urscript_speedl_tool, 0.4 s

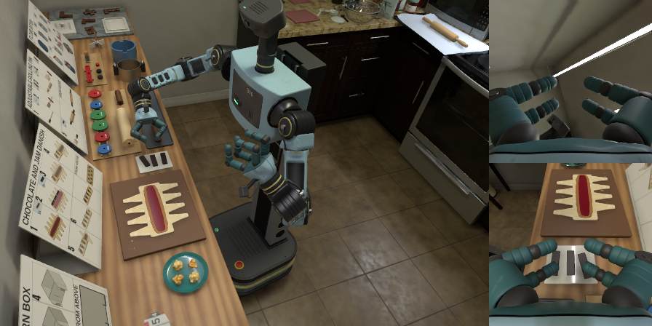R -273 968 1095, 30 60 -74, -93 0 -38, 31, tips 19 -23 109, 19 24 109, -19 24 109, -19 -24 109. L 23 579 698, -67 -62 40, 46 -78 -43, 32, tips 19 23 109, 19 -24 109, -19 -24 109, -19 24 109. Base. Camera 1076, 6 69 72, 100 -8 0

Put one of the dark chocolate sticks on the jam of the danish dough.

speedl(in_tool([-0.033, 0.000, 0.052, 0.00, 0.00, 0.00]), a=5) # right
rq_move(188) # right
set_thumb([0.000, 0.000, -0.002]) # right
set_index([0.000, 0.000, 0.000]) # right
set_middle([0.000, 0.000, 0.000]) # right
set_ring([0.000, 0.000, 0.000]) # right
speedl(in_tool([0.084, -0.035, -0.009, -0.68, 0.20, -1.71]), a=5) # left
rq_move(194) # left
set_thumb([0.000, -0.002, 0.002]) # left
set_index([0.000, 0.000, 0.000]) # left
set_middle([0.000, 0.000, 0.000]) # left
set_ring([0.000, 0.000, 0.000]) # left
set_base([0.000, 0.000, 0.000])
